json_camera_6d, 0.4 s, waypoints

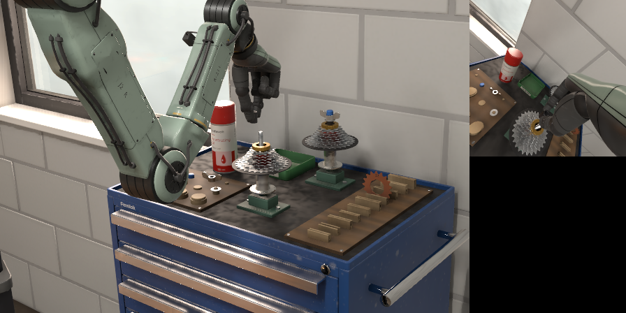R 41 -97 1625, 5 94 33, 52 -31 80, 3, tips 19 40 148, 21 71 150, 8 54 76, -14 51 68. Base. Camera 656, -5 -94 -33
{"arm": {"position": [0.041, -0.097, 1.625], "rotation": [-0.853, -0.137, 0.503, 0.519, -0.308, 0.797], "gripper": 0.003, "thumb": [0.019, 0.040, 0.148], "index": [0.021, 0.071, 0.150], "middle": [0.008, 0.054, 0.076], "ring": [-0.014, 0.051, 0.068]}, "base": [0.000, 0.000, 0.000]}

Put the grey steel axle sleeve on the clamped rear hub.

{"arm": {"position": [0.056, -0.080, 1.618], "rotation": [-0.835, -0.148, 0.530, 0.549, -0.303, 0.779], "gripper": 0.000, "thumb": [0.020, 0.049, 0.146], "index": [0.022, 0.061, 0.147], "middle": [0.008, 0.054, 0.076], "ring": [-0.014, 0.051, 0.067]}, "base": [0.000, 0.000, 0.000]}
